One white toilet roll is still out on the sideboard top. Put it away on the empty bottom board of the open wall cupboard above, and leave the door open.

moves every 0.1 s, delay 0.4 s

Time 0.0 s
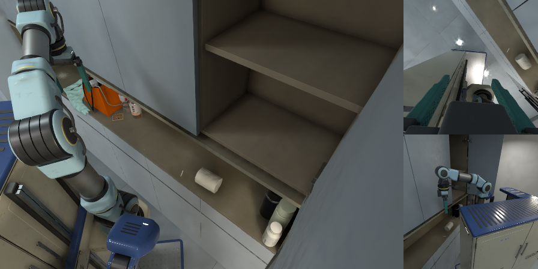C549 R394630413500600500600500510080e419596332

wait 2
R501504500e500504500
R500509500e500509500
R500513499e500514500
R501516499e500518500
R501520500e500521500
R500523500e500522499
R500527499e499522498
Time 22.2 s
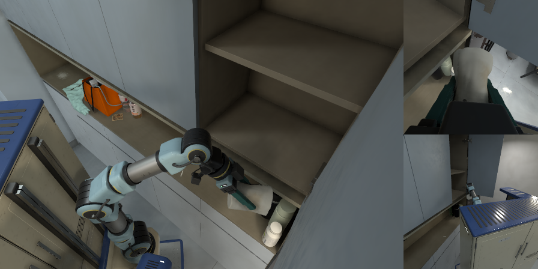C549 R536666333562577485486492401049e422666334

R517490547503482497500
R519495550503482498500
R521499551503482499500
R523502550502483499500
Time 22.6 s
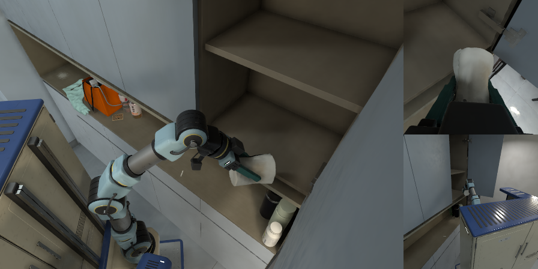C549 R538649349569572506514496401049e431666338

R522506547502485499500
R519508542502488500500
R516509534501490500500
R514510528501492500500
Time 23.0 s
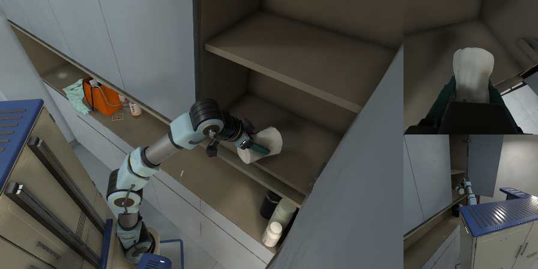C549 R545646368567570525536498407049e443667344

R510510520501494500500
R507510513500496500500
R504509508500497499500
R501509505
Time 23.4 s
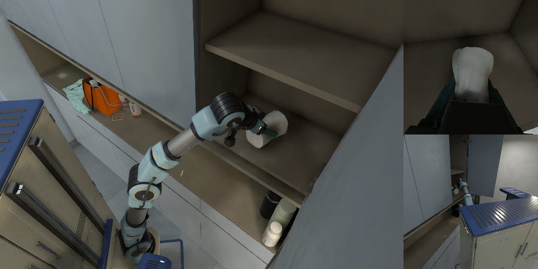C549 R555650389560569540556500417049e455670351

R499505501
hold
hold
R500499500
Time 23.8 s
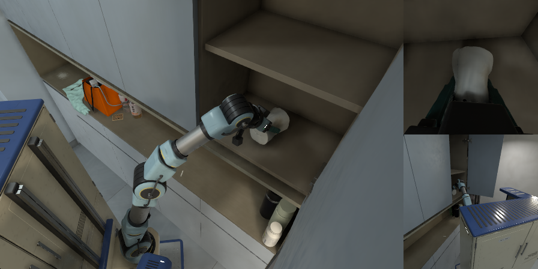C549 R558655395557569545562500421049e457671352

hold
hold
hold
R500499499500500500532
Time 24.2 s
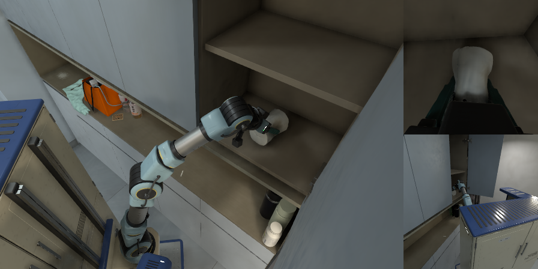C549 R558656396557569545562500421049e455670351

hold
hold
hold
hold
hold
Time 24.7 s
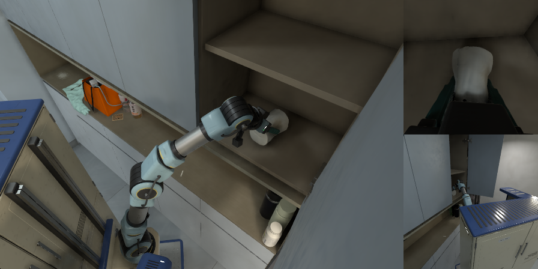C549 R558656396557569545562500421056e455670352

R498496499
R496488498502500498500
R493479495504500496500
R488472490504500495500
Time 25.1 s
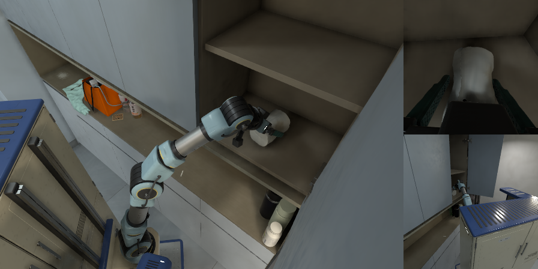C549 R558656396557569545562500421080e455670352

R482468485504500494500
R475467479504500494500
R469470475504500496500
R466475472502500498500
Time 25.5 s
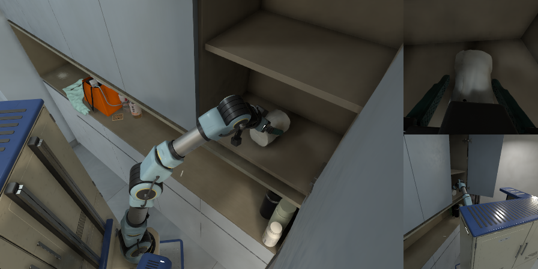C549 R557652395559566547562501421080e454670351

R464482471501500499500
R465490472
R468496473
R474498476499500501500
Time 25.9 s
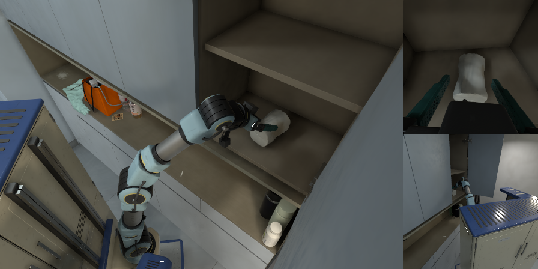C549 R547639387564559550562500421080e447668346

R479498480499501502500
R482500484499500502500
R487500488499500501500
R494500494499500501500
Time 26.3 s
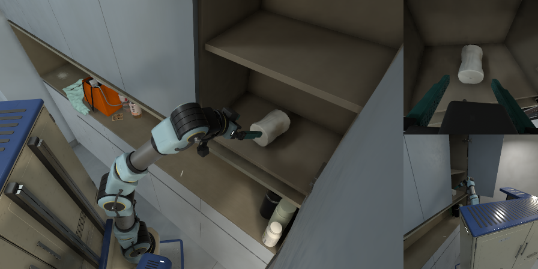C549 R532634375564557551562500421080e434666339

hold
hold
hold
hold
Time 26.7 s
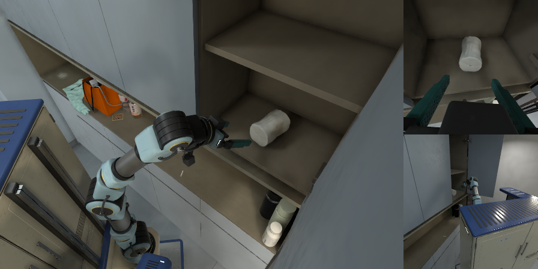C549 R524633368563559550562501421080e428666336

hold
hold
hold
hold
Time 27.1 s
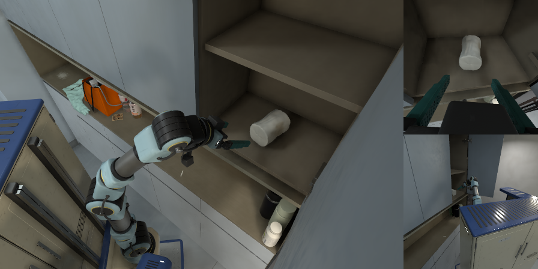C549 R524633367563560550561501421080e428666337

hold
hold
hold
hold
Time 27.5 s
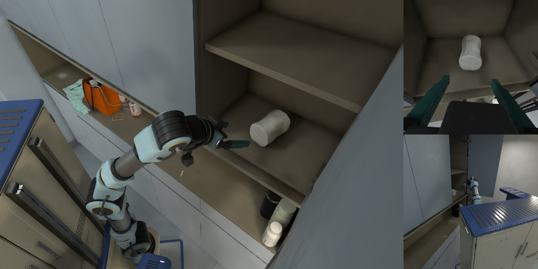C549 R524633367563560550561501421080e428666337

hold
hold
hold
hold
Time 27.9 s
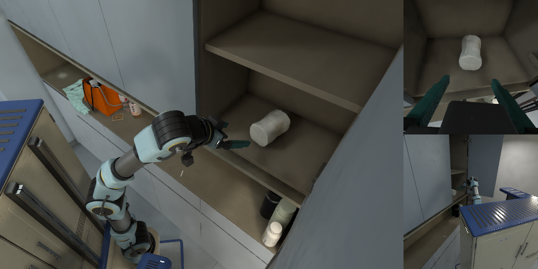C549 R524633367563560550561501421080e429666337

done
